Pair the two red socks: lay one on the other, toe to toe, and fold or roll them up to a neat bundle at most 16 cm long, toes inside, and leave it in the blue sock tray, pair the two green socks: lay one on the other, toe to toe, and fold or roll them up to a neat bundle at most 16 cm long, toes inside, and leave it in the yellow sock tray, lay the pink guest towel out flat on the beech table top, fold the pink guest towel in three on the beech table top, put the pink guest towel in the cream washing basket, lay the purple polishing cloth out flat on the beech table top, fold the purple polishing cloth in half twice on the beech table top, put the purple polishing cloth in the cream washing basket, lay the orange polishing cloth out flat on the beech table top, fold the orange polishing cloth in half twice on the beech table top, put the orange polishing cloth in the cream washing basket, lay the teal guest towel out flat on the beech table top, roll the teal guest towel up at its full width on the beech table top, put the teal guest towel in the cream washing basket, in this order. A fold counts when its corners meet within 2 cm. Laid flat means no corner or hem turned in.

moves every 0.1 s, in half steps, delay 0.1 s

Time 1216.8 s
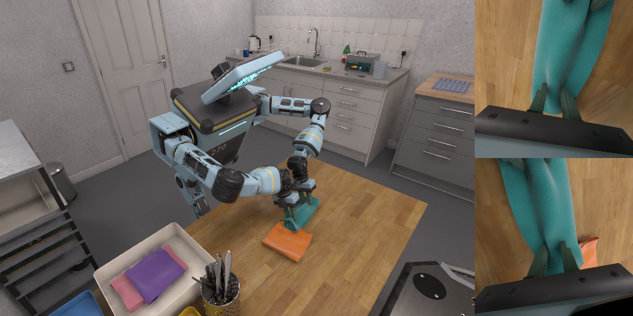C532 R554717456527593476570463438026e487637422 L578719481527594477430535562027e599625548

R503498495 L505500496
R502500497500500500496 L504500498500500500496
L504502498
R501502498500500500497 L503504499500500500496
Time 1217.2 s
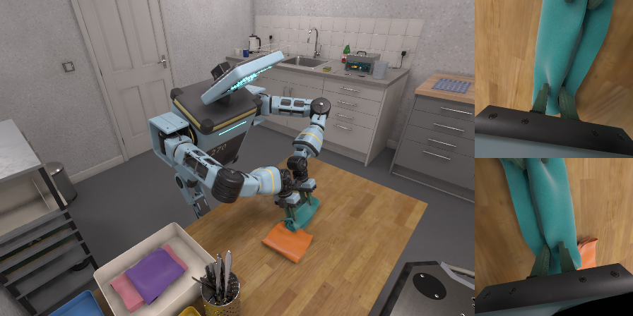C532 R555717456527593476570463438019e487637421 L579719481528593476430537561021e599625548

hold
R501502498500500500496 L502502501500500500496
hold
R500502500500500500496
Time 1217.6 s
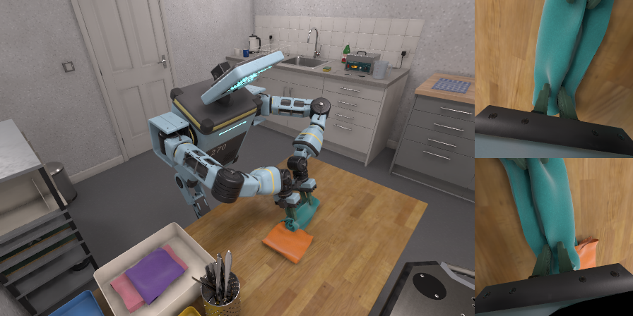C532 R555717456528593476570463438015e487637421 L579719481528593475430537561018e599625548

hold
R499502497499500502497 L500504500502500501496
hold
R501502498500500500497 L500504500500500500506
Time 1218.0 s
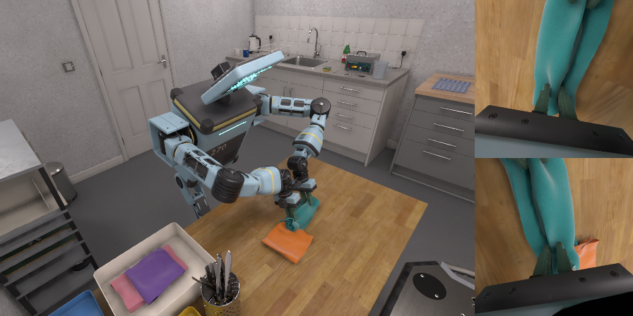C532 R555717456527593476570463439013e487637421 L579719481528593475430537561017e599625548

R500502500500502500497
R498502499500502500497 L499504502502500501506
hold
R501502498500500500497 L500504500502500501506
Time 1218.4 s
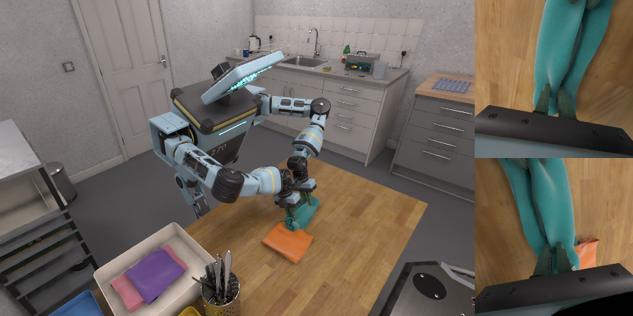C532 R555717456528593476569463438012e487637421 L579719481528593475430537561015e599626548

hold
hold
R498502499500500500497
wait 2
R501500498499500502500 L501502503
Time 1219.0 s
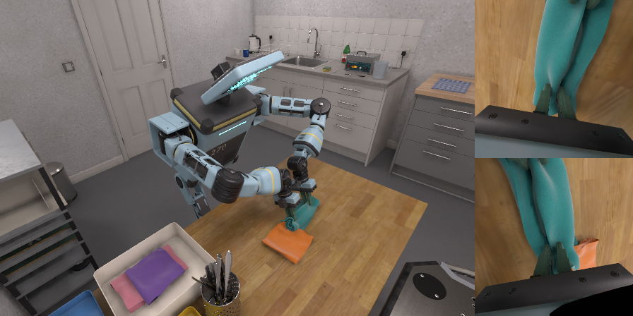C532 R555717456528593476570463438012e487637421 L579719480528593475430537561015e599625548

R501492498503500506500 L501494503506500506500
R501482498509500512500 L500484500512500511500
R502474497515500518500 L500474500516500516506
R501472498518500522497 L502470501519500520500
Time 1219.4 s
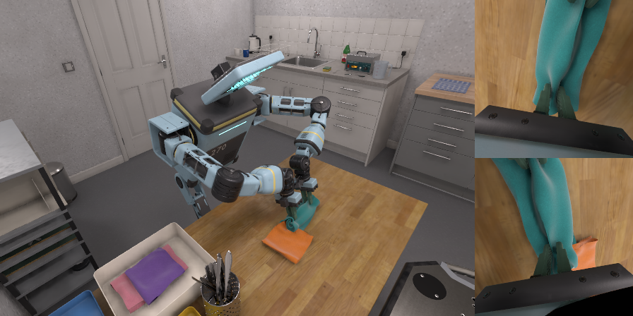C532 R555714456522595480572470437011e487636421 L579716481523595480428530563014e599624548

R502470501521502524500 L502470501523500525506
R498472503523502525500e509490505 L499470502523500527500
R496478502521500524500 L496476502519500523500
R496486502517500519500 L495484504517500519500
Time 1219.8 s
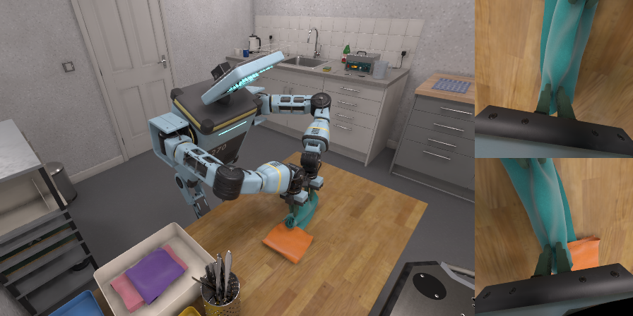C532 R555708456505600495574493434010e488633421 L579710481505600496425507566013e599619548

R498490503513500517500 L495488504515500518500
R496490502513500517500 L496490502515500518500
R496490502517500519500 L495492504517500519500
R495492504519500523500 L495494504519500520506e493506480
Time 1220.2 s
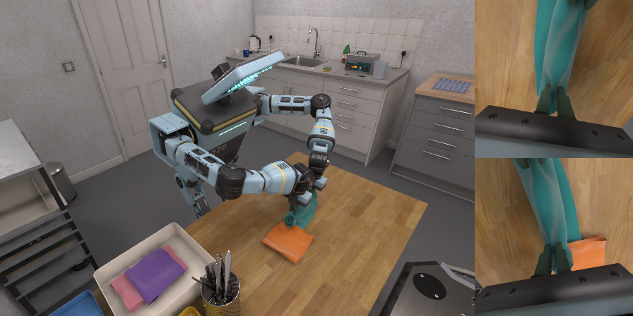C532 R554705456492600506574510434010e489634423 L578707482492599507425489566013e598619546

R496496502513500514500 L496498502513500514500
R499498502504500505497
hold
hold
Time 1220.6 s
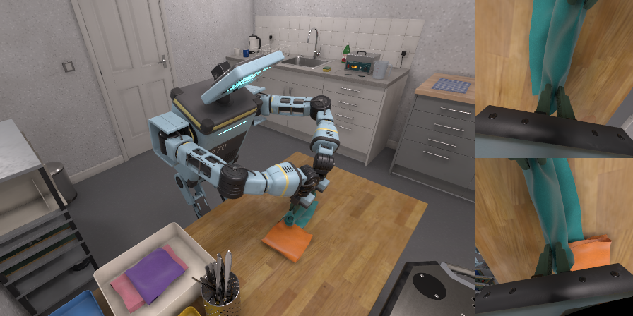C532 R554705457484598514573521435009e491636426 L577707482484598514427479565012e597621543

hold
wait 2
R501502498507500508500 L500504500510500510500
R503506495514500515500 L503510499519500520500
R508510491515500518500 L506514497523500525500
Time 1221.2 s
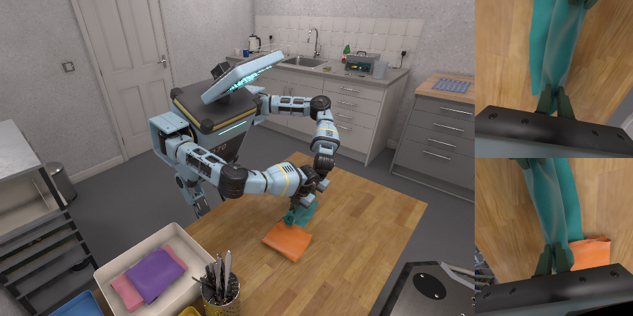C532 R554705457482597515573523436009e492636427 L577707482481597516427475564012e597621542

R510510490513500517500 L508514493523500525500
R510510490513500514500 L508514493521500524500
R511510488511500513500 L508514493519500520500
R514510487509500512500 L509514492518500517506
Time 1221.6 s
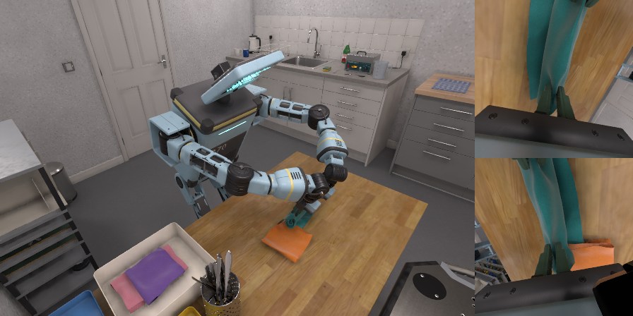C532 R556707454471592525569539439009e497640435 L579710481464588531434453558012e593630534

R512510491507500511500 L511514493514500515500
R505506496505500507500e525508556 L507508495510500510500
L503502499504500505500e492506486
hold
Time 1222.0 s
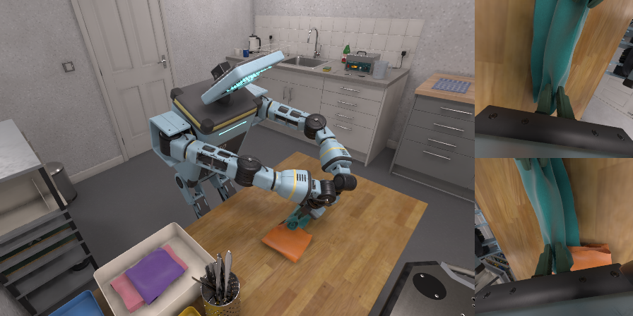C532 R559709453464588531566548442009e505643450 L581713480455580540440440552011e588637526

hold
hold
hold
hold
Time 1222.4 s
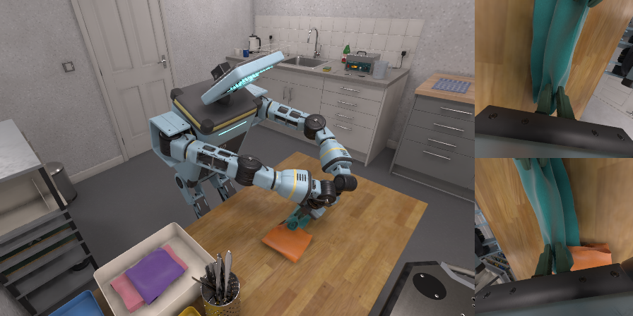C532 R558709453464588531566547442009e505643451 L581713480454580540440439552011e588637525

hold
R502504497496500495500 L505506496504500505500
R503510495493500492500 L508510493508500509500
R504512493493500492500 L507512492508500509500
